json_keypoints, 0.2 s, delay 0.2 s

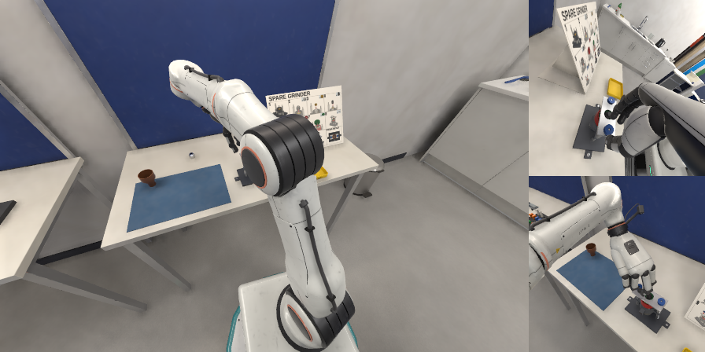R 592 78 168, 0 -1 -100, -20 -98 1, 37, tips 21 37 177, 33 95 178, 9 95 178, -14 57 94, -30 55 84. Camera 20 137 592, 68 -17 -72, -25 -97 0
{"arm": {"points": [592.1, 78.5, 288.3, 597.7, 105.6, 168.1, 586.5, 50.1, 168.5], "thumb": [21.3, 37.5, 176.9], "index": [33.5, 95.2, 178.2], "middle": [8.7, 95.5, 178.1], "ring": [-14.0, 56.8, 93.6], "little": [-30.1, 55.3, 84.4]}}

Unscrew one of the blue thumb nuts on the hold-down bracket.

{"arm": {"points": [594.4, 78.0, 271.9, 598.8, 105.1, 151.8, 588.9, 50.1, 152.1], "thumb": [21.3, 37.8, 176.9], "index": [33.5, 94.9, 178.2], "middle": [9.1, 95.5, 178.3], "ring": [-14.1, 56.7, 93.5], "little": [-29.8, 55.3, 84.4]}}
